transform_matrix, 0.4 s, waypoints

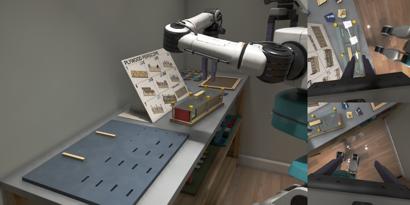R 336 -163 295, 0 0 -100, 0 -100 0, 128. L 446 138 177, -1 0 -100, -91 -41 1, 29. Base. Camera -465 907 483, 83 -45 -34, -48 -88 -2
right matrix: 1.000 0.000 0.000 0.336 0.000 -1.000 0.002 -0.163 0.000 -0.002 -1.000 0.295; gripper: 0.128
left matrix: 0.408 -0.913 -0.008 0.446 -0.913 -0.408 0.002 0.138 -0.006 0.006 -1.000 0.177; gripper: 0.029
base: 0.000 0.000 0.000

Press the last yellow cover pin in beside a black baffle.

left matrix: 0.407 -0.913 -0.010 0.446 -0.913 -0.407 0.004 0.138 -0.008 0.008 -1.000 0.194
